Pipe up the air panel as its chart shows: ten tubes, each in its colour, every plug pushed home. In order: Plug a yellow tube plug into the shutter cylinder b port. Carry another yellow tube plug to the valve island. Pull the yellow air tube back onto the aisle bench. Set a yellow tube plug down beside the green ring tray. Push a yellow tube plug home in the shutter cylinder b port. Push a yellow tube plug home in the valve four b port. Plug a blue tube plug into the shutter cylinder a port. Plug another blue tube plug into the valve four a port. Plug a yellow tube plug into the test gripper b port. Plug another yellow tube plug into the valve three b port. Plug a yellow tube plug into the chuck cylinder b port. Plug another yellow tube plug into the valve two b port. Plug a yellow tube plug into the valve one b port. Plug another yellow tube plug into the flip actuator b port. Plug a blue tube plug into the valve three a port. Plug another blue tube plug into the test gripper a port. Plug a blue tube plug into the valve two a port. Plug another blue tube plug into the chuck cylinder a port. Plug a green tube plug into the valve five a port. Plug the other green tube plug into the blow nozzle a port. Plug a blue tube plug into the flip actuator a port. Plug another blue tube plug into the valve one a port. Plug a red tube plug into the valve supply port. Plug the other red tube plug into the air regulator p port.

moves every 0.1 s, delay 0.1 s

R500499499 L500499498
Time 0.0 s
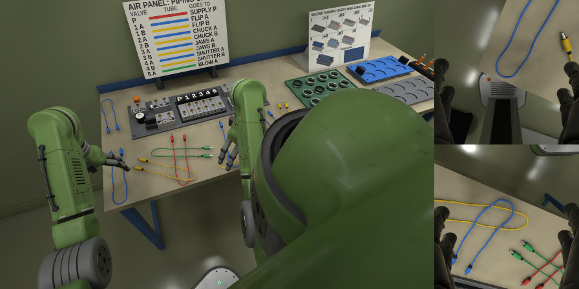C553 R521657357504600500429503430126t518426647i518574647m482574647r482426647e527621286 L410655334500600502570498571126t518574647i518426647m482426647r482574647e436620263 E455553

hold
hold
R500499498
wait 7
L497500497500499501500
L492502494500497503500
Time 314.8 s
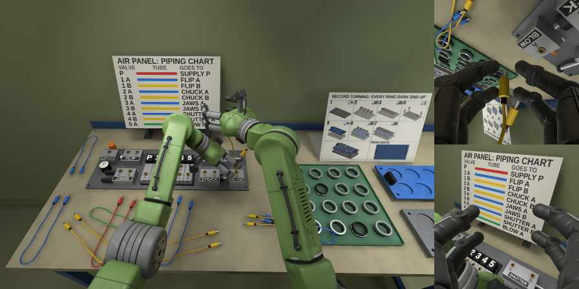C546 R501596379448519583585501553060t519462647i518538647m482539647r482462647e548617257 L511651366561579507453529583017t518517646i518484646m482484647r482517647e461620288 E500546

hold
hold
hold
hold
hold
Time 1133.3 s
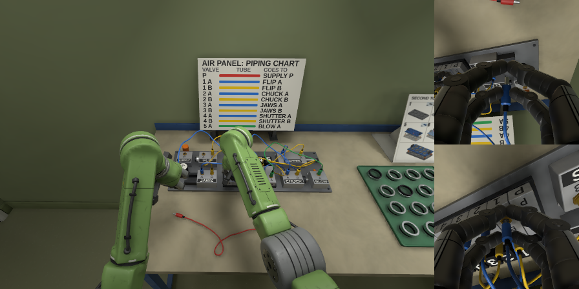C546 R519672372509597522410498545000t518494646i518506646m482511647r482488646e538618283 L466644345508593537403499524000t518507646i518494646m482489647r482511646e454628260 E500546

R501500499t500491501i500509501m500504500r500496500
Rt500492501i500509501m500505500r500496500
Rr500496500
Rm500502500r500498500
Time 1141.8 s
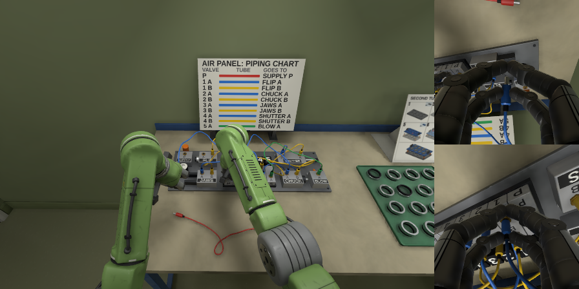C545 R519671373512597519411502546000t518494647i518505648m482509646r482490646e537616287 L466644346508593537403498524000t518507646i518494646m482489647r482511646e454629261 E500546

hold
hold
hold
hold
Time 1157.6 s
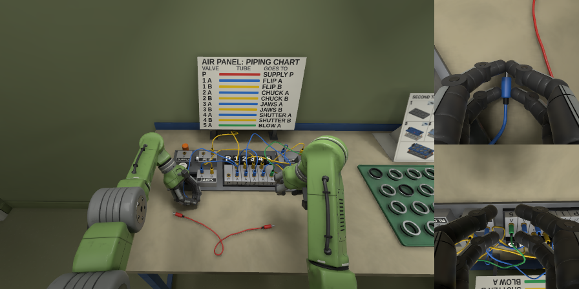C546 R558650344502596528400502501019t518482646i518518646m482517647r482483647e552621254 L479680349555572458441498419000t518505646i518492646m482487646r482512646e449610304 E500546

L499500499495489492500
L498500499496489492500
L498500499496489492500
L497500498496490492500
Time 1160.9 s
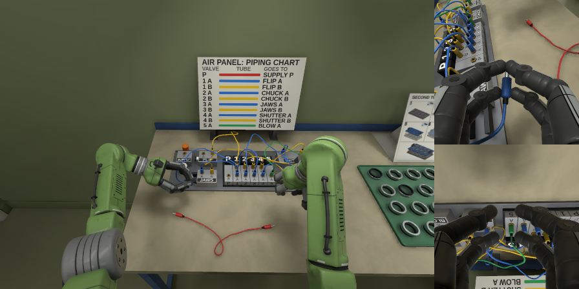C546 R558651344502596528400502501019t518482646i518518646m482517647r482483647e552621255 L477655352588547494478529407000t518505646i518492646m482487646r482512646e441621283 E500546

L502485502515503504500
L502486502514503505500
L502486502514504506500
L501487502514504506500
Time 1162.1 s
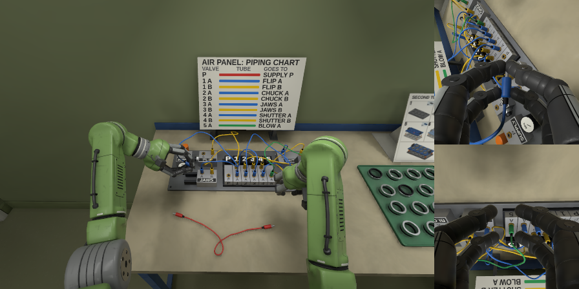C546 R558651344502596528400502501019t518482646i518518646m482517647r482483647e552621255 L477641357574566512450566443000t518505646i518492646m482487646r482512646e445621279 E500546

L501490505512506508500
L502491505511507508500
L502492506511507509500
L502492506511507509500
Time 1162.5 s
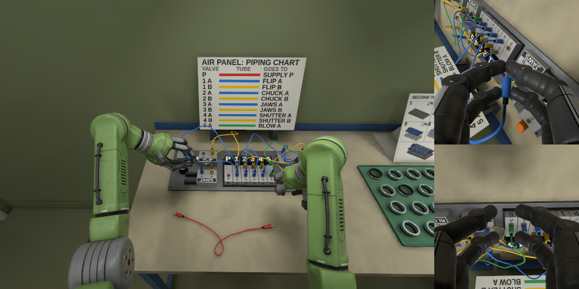C546 R558651344502596528400502501019t518482646i518518646m482517647r482483647e552621255 L477638360567572517438567460000t518505646i518492646m482487646r482512646e446620281 E500546

L502493507511508509500
L502495507510508509500
L501496507510508509500
L501497507510508509500
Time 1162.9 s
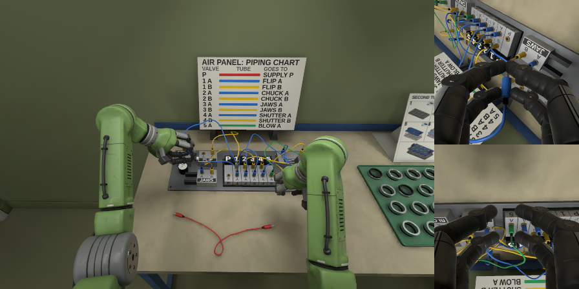C546 R558651344502596528400502501019t518482646i518518646m482517647r482483647e552621255 L477636364559578522426563478000t518505646i518492646m482487646r482512646e448620283 E500546

L501498507510508509500
L501498507509508509500
L502499508509509509500
L502498509509509510500
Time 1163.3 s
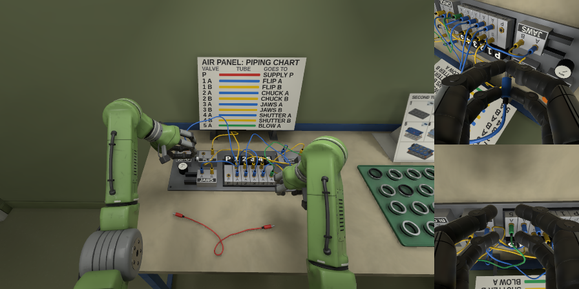C546 R558651344502596529400502501019t518482646i518518646m482517647r482483647e552621255 L477636368552582526416555495000t518505646i518492646m482487646r482512646e450620285 E500546

L502500509508509510500
L502499509508509510500
L502499510508509510500
L501500510507509510500
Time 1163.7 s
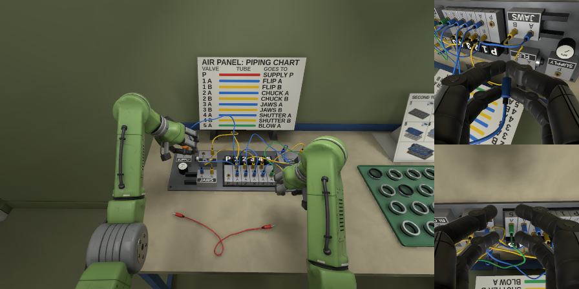C546 R558651344502596528400502501019t518482646i518518646m482517647r482483647e552621255 L477636373544585529410542513000t518505646i518492646m482487646r482512646e452620289 E500546

L502500510507510510500
L502500511507510510500
L502501511506510510500
L501502512506510510500
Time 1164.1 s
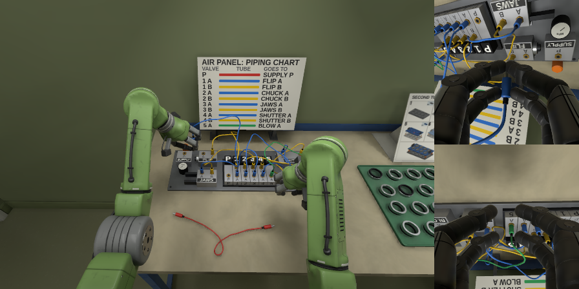C546 R558651344502596529400502501019t518482646i518518646m482517647r482483647e552621255 L477636378536588532408526530000t518505646i518492646m482487646r482512646e454619293 E500546

L501502512505510510500
L502502512505510510500
L502503511505510510500
L501503510504509509500
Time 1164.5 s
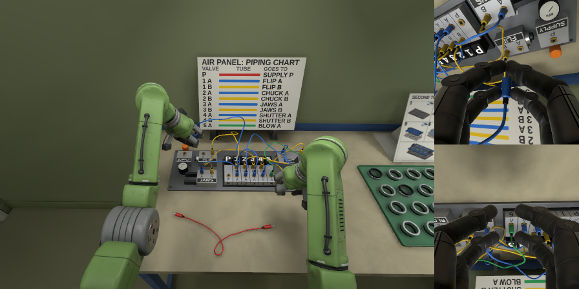C546 R558651344502596529400502501019t518482646i518518646m482517647r482483647e552621255 L477637384528590533411511545000t518505646i518492646m482487646r482512646e456618297 E500546

L501502508503507507500
L501502506502505505500
hold
L499499500501501501500
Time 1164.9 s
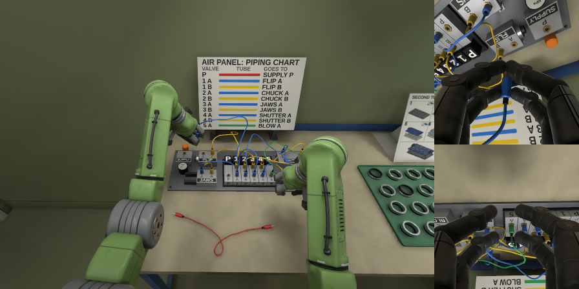C546 R558651344502596528400502501019t518482646i518518646m482517647r482483647e552621254 L477639389522591534417499555000t518505646i518492646m482487646r482512646e458617300 E500546

hold
hold
hold
L500499499
L501501500500500499500
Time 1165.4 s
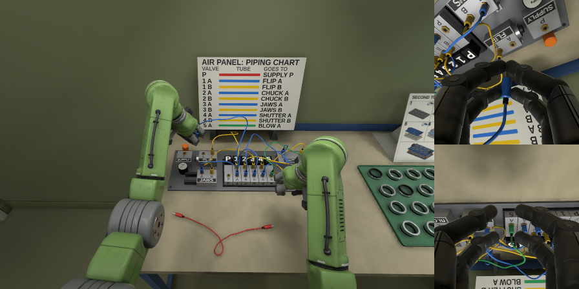C546 R558651344502596528400502501019t518482646i518518646m482517647r482483647e552621255 L477638389521591535417498556000t518505646i518492646m482487646r482512646e458617300 E500546

L501504503501500499500
L502508506502500498500
L503512510502500498500
L504515511502500498500
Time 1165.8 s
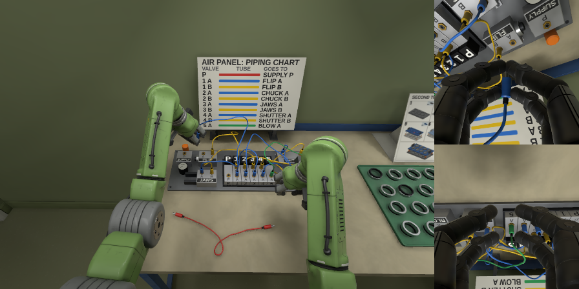C546 R558651344502596529400502501019t518482646i518518646m482517647r482483647e552621255 L478641391523590536417499556000t518505646i518492646m482487646r482512646e458618301 E500546

L504515511503501497500
L504515510503501497500
L503516510503500498500
L504516509503500498500
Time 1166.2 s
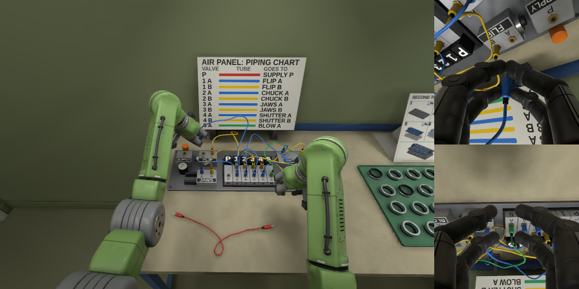C546 R558651344502596528400502501019t518482646i518518646m482517647r482483647e552621254 L480648397527588538418501557000t518505646i518492646m482487646r482512646e458619302 E500546

L503518507502500498500
L502519506502500498500
L502518506
L502518505502500499500
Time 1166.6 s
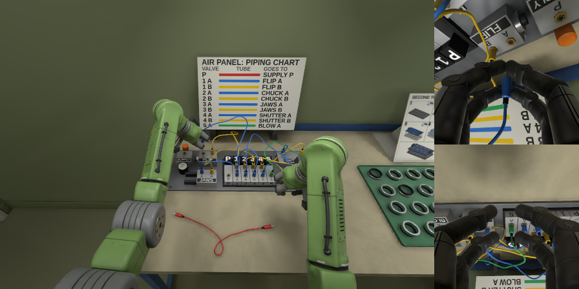C546 R558651344502596529400502501019t518482646i518518646m482517647r482483647e552621254 L481656400529587540418501557000t518505646i518492646m482487646r482512646e458622302 E500546

L501519503502500499500
L500520501
L500519500
L500516500
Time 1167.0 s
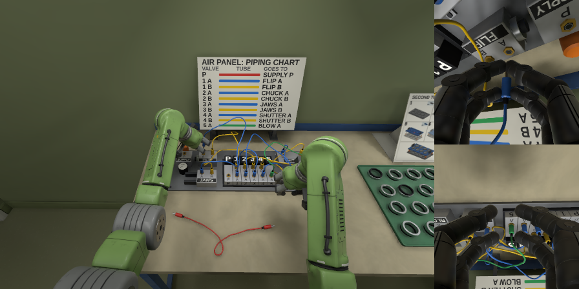C546 R558651344502596528400502501019t518482646i518518646m482517647r482483647e552621254 L482664402530586542418501557000t518505646i518492646m482487646r482512646e458624302 E500546

L500512499
L500507498
hold
hold
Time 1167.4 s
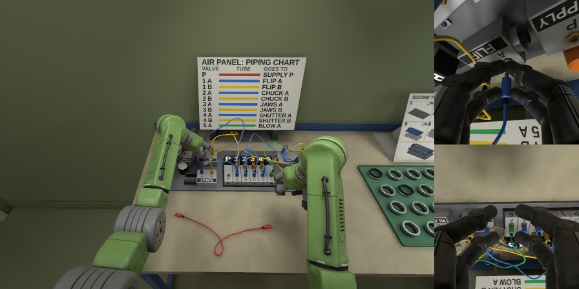C546 R558651344502596528400502501019t518482646i518518646m482517647r482483647e552621254 L482669402530586542418501557000t518505646i518492646m482487646r482512646e458625301 E500546

hold
hold
hold
L499499499
hold
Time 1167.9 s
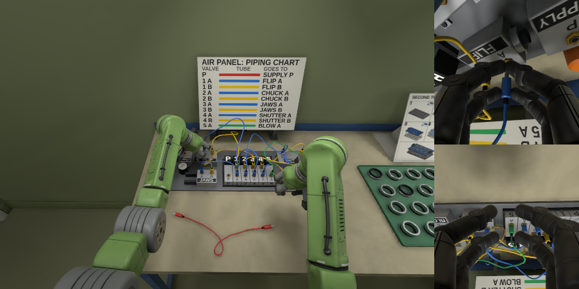C546 R558651344502596528400502501019t518482646i518518646m482517647r482483647e552621254 L482669402530586542418501557000t518505646i518492646m482487646r482512646e458625301 E500546

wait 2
L499500499
L498502499
L498504499
L499505499
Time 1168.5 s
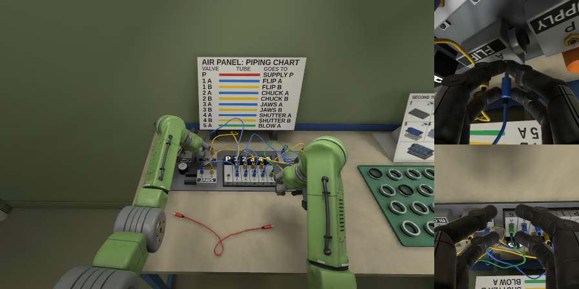C546 R558651344502596528400502501019t518482646i518518646m482517647r482483647e552621254 L481670402530586542418501557000t518505646i518492646m482487646r482512646e458625301 E500546

L500504498
L500502498
L499501498
L499501498
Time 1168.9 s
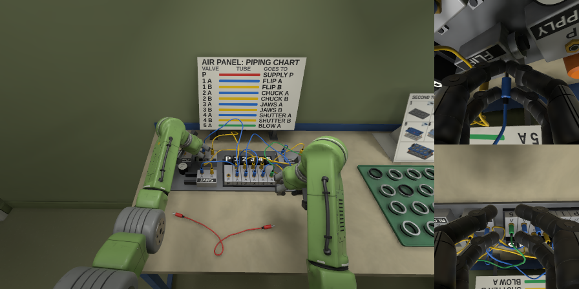C546 R558651344502596528400502501019t518482646i518518646m482517647r482483647e552621254 L481672402530586542418501557000t518505646i518492646m482487646r482512646e457626300 E500546

hold
hold
hold
hold
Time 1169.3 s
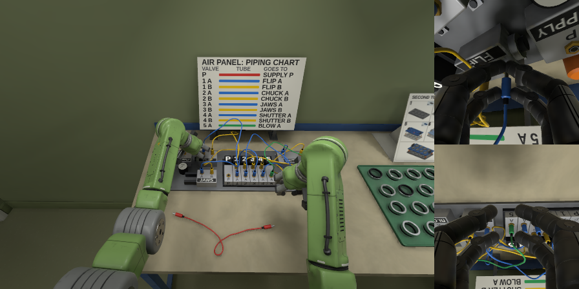C546 R558651344502596529400502501019t518482646i518518646m482517647r482483647e552621255 L481672402530586542418501557000t518505646i518492646m482487646r482512646e457626300 E500546

hold
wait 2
L499500498499500500500
L499499498498500501500
L499499498
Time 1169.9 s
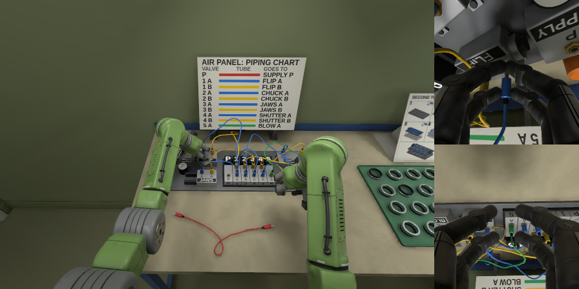C546 R558651344502596528400502501019t518482646i518518646m482517647r482483647e552621255 L481672402530586542418501557000t518505646i518492646m482487646r482512646e457626300 E500546

L499499498498500501500
L499499497498500502500
L499498498498500502500
L499498498497500502500
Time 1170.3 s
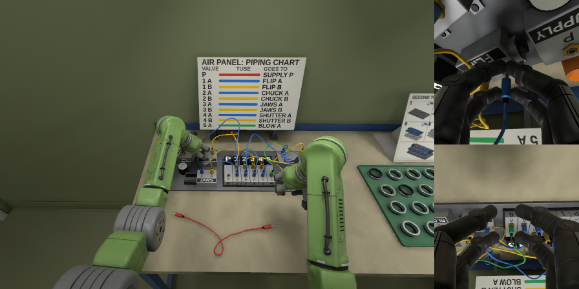C546 R558651344502596528400502501019t518482646i518518646m482517647r482483647e552621255 L481672401528588539418501557000t518505646i518492646m482487646r482512646e458625301 E500546

L499499498497500502500
L499500499497500502500
L499501499497500502500
hold
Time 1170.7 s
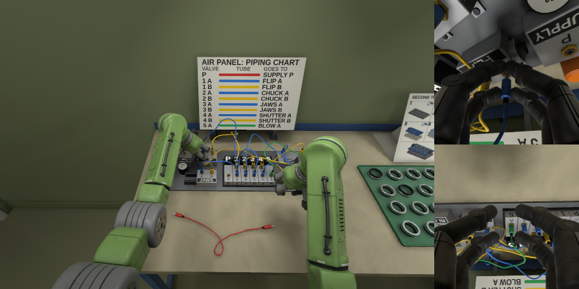C546 R558651344502596528400502501019t518482646i518518646m482517647r482483647e552621255 L480671401526590536418501557000t518505646i518492646m482487646r482512646e458623303 E500546

L500501498499501501500
L500501498499500501500
hold
L500501499
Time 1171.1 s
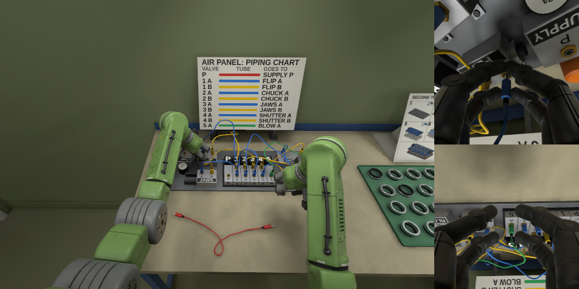C546 R558651344502596529400502501019t518482646i518518646m482517647r482483647e552621255 L480671401524591534418501557000t518505646i518492646m482488646r482512646e459622304 E500546

hold
hold
L500502499
L500504499
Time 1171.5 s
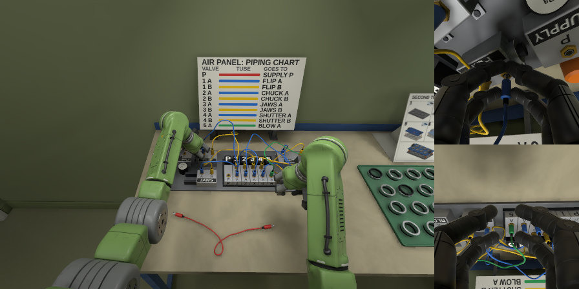C546 R558651344502596529400502501019t518482646i518518646m482517647r482483647e552621255 L480671401524591534418501557000t518505646i518492646m482488646r482512646e459622304 E500546

hold
hold
hold
hold
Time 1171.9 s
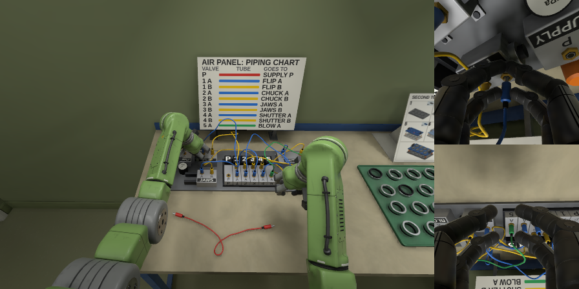C546 R558651344502596528400502501019t518482646i518518646m482517647r482483647e552621255 L480672401524591533418501557000t518505646i518492646m482488646r482512645e459622304 E500546

hold
hold
hold
hold
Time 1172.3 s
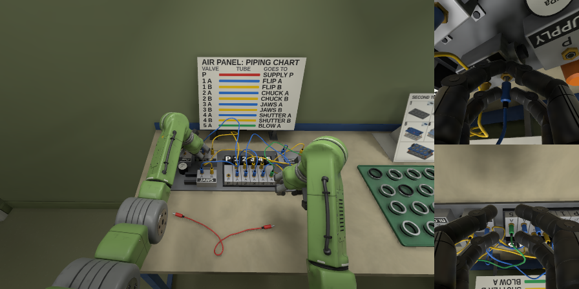C546 R558651344502596529400502501019t518482646i518518646m482517647r482483647e552621255 L480672401524591533418501557000t518505646i518492646m482488646r482512645e459622304 E500546

hold
L500499499
hold
Lt500500499i500502498m500503499r500497499
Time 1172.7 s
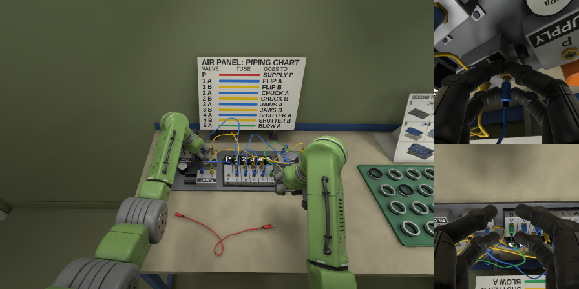C546 R558651344502596528400502501019t518482646i518518646m482517647r482483647e552621255 L480672401524591533418501557000t518505646i518492646m482488646r482512646e459622304 E500546

Lt500506500i500496500m500499500r500501500
Lt500511500i500492500m500497501r500504501
Li500492501m500497501r500504501
Lm500497501r500504501
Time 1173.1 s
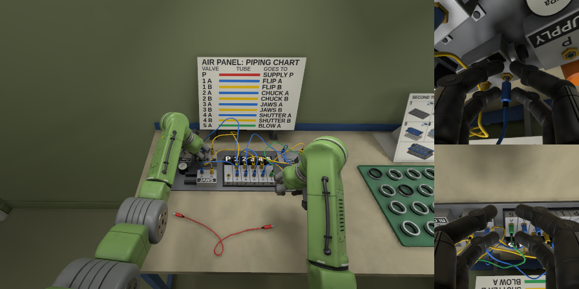C546 R558651344502596528400502501019t518482646i518518646m482517647r482483647e552621255 L480672401524591533418501557009t518513646i518488646m482486646r482514646e459622304 E500546

Lr500502500
Lm500499500
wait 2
L500498499499500501500
L500496500498500502500
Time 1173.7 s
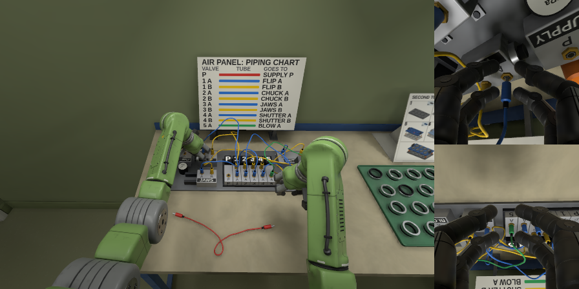C546 R558651344502596528400502501019t518482646i518518646m482517647r482483647e552621254 L480672401524591533418501557016t518516646i518484647m482484647r482516646e459622304 E500546

L501495500497500503500
L501494500496500503500
L501494500496500503500
L501493500496500503500
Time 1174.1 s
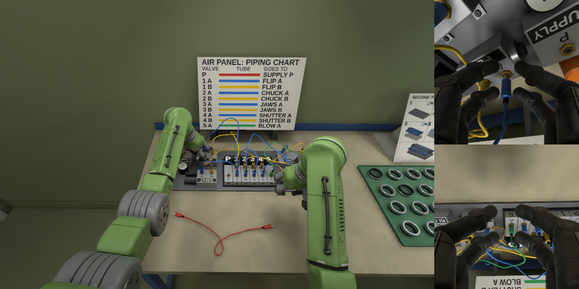C546 R558651344502596528400502501019t518482646i518518646m482517647r482483647e552621254 L480670401520594529418500557016t518516646i518484647m482484647r482516646e460618307 E500546

L501494499496500504500
L501494500497499504500
L501495500497499504500
L501494500496500503500
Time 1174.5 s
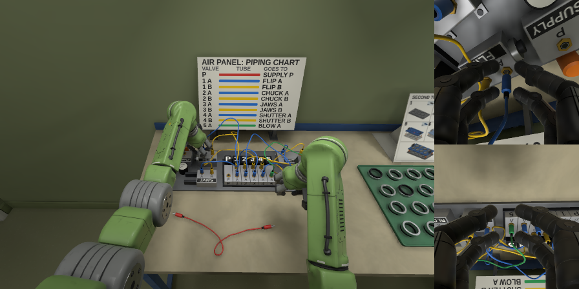C546 R558651344502596529400502501019t518482646i518518646m482517647r482483647e552621254 L481668401515596524417499556016t518516646i518484647m482484647r482516646e462613311 E500546

L501495500497500503500
L500496499498500502500
hold
hold
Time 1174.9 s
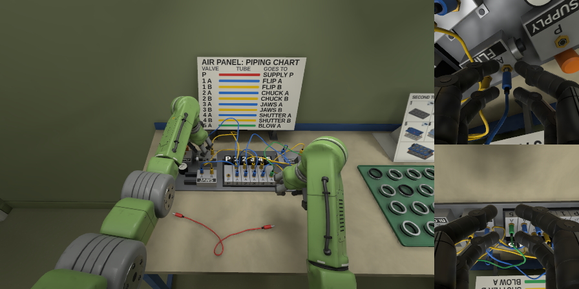C546 R558651344502596528400502501019t518482646i518518646m482517647r482483647e552621254 L481667402512597520417498556016t518516646i518484647m482484647r482517646e464609313 E500546

hold
hold
hold
L499499498
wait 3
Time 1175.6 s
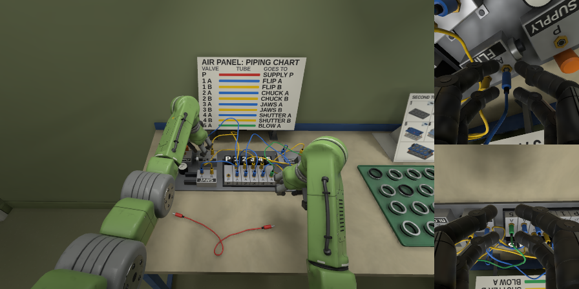C546 R558651344502596528400502501019t518482646i518518646m482517647r482483647e552621254 L481667401512597520417498556016t518516646i518484647m482484647r482517646e463609313 E500546

Lt500496500i500505500m500505500r500496500
hold
Lt500496500i500505500m500505500r500496500
Lt500496500i500505500m500505500r500496500
Lt500496500i500505500m500505500r500496500
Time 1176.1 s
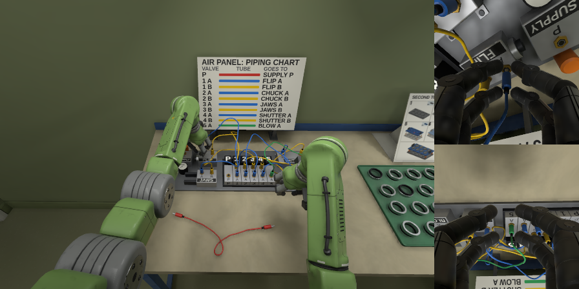C546 R558651344502596528400502501019t518482646i518518646m482517647r482483647e552621254 L481667401512597520417498556007t518512646i518489647m482489647r482513646e463609314 E500546

Lt500496500i500505500m500505500r500496500
Lt500496500i500505500m500501500r500501500
Lt500498500i500501500m500502499r500499500
L499500498t500495497i500510495m500512494r500489495
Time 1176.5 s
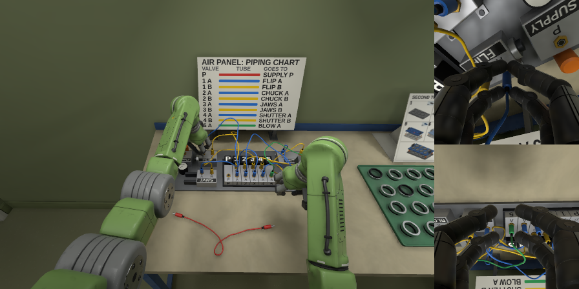C546 R558651344502596528400502501019t518482646i518518646m482517647r482483647e552621254 L481667401512597520417498556000t518507647i518493647m482491647r482512647e463609314 E500546

L497500496t500486492i500522487m500524487r500476488
L497499495t500477486i500533477m500535477r500465478
Lt500476485i500535475m500537475r500463476
Li500534476
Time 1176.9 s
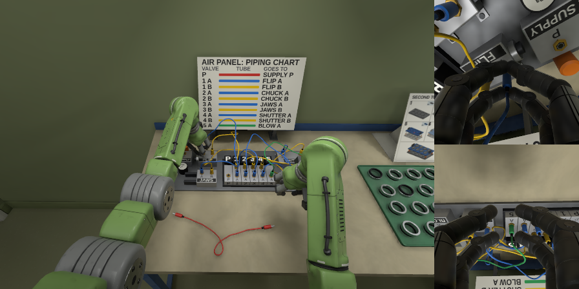C546 R558651344502596528400502501019t518482646i518518646m482517647r482483647e552621254 L480667400512597520417498556000t518505645i518496645m482493646r482509646e463610313 E500546

hold
Lt500477486
hold
hold
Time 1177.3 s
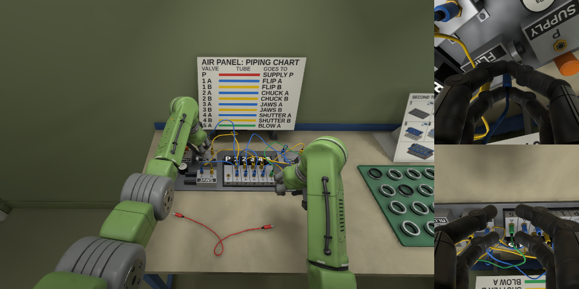C546 R558651344502596528400502501019t518482646i518518646m482517647r482483647e552621254 L480667400512597520417499556000t518505645i518496645m482493646r482509646e463610313 E500546

hold
L499500499
L499502499
L499504498
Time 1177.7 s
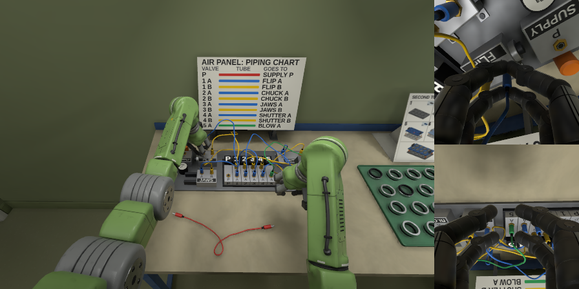C546 R558651344502596529400502501019t518482646i518518646m482517647r482483647e552621254 L480667401512597520417499556000t518505645i518496645m482493646r482509646e463610313 E500546

L499506498
L499508498
L499508498
L499509498
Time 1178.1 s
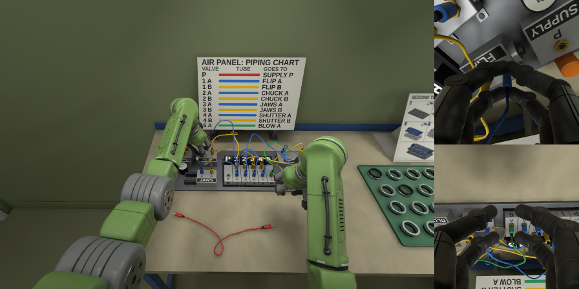C546 R558651344502596529400502501019t518482646i518518646m482517647r482483647e552621255 L480668401512597521417498556000t518505645i518496645m482493646r482509646e463610313 E500546

L499511498
L498512497
L498513497
L498512497
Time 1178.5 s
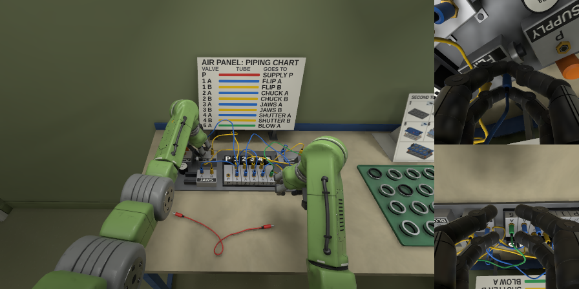C545 R558651344502596529400502501019t518482646i518518646m482517647r482483647e552621255 L480669402512597521417498556000t518505645i518496645m482493646r482509646e463611313 E500546

L498514496
L498514496
L498514496
hold
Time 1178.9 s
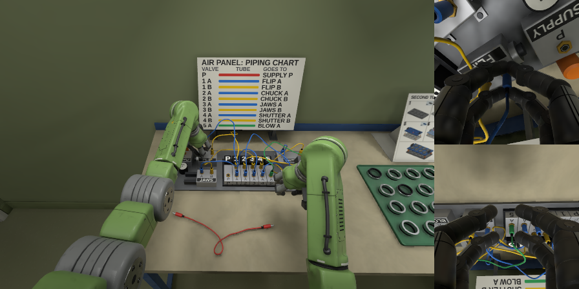C545 R558651345502596529400502501019t518482646i518518646m482517647r482483647e552621256 L481670402513597522417498556000t518505645i518496645m482493646r482509646e463611314 E500546

hold
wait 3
L498512496
L498509496
L498507497
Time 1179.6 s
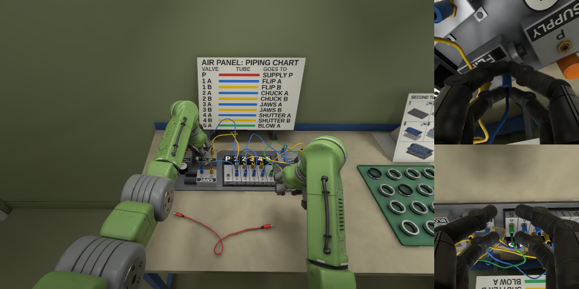C545 R558651345502596529400502501019t518482646i518518646m482517647r482483647e552621256 L481670402513597522417498556000t518505645i518496645m482493646r482509646e463611314 E500546

L497505497
L498502497
L498500497
L498498497
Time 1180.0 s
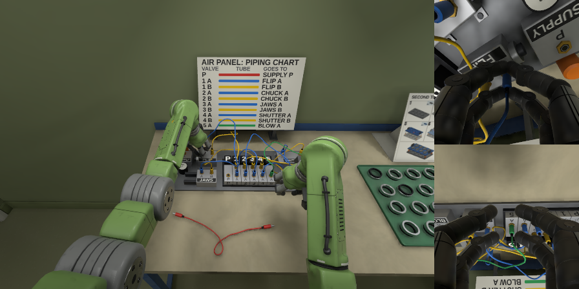C546 R558651344502596528400502501019t518482646i518518646m482517647r482483647e552621255 L480669401512597521417498556000t518505645i518496645m482493646r482509646e463610313 E500546

L498496497
hold
hold
hold
